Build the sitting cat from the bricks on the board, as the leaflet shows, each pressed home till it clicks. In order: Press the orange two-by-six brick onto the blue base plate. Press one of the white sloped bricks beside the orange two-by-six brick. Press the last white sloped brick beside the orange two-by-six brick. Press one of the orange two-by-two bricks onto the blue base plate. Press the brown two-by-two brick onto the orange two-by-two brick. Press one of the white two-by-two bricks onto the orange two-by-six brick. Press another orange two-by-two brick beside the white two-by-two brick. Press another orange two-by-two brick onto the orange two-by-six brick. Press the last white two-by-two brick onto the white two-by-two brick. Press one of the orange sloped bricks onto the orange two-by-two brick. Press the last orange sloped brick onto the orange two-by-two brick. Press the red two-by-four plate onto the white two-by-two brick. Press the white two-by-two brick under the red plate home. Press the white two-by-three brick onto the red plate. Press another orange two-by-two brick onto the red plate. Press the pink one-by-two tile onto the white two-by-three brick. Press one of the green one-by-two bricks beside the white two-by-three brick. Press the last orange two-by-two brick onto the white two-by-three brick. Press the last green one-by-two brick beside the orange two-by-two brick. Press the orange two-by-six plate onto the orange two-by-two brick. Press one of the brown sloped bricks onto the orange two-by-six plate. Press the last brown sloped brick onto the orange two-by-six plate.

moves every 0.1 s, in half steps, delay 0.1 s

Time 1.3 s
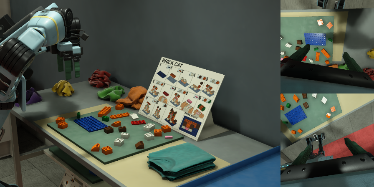C518 R423620676500600500538500408110e398585606 L420642760500600500462500592110e385617823

hold
B500499500
B500496500
B500492500
B500488500
B500484500
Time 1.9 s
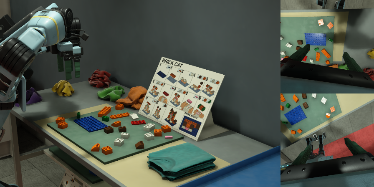C518 R424620674500600499538499408110e399585603 L420642758501600500462500592110e386617820

B500480500
B500477500
B500474500
B500472500
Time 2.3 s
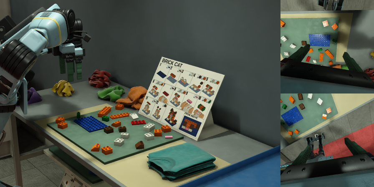C518 R427620667500600499538499408110e401585596 L423642751501600500462500592110e389617813

B500469500
B500467500
B500465500
B500463500
